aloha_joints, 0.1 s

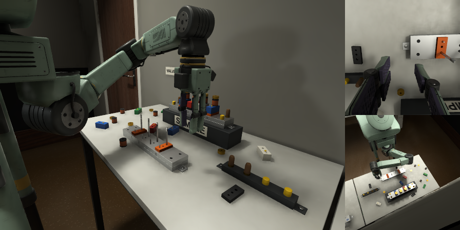R joints -30 113 65 121 57 97 -96, 500 -220 1006, 0 0 -100, 4 100 0, 40. Torso joints 617. Base. Camera 170 -521 1175, 63 71 -32, 75 -66 1
[-0.521, 1.969, 1.141, 2.120, 1.003, 1.698, -1.681, 0.33, 0.617, 0.000, 0.000, 0.000]

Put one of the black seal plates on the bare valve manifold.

[-0.342, 1.947, 1.259, 2.040, 1.092, 1.661, -1.719, 0.33, 0.615, 0.000, 0.000, 0.000]
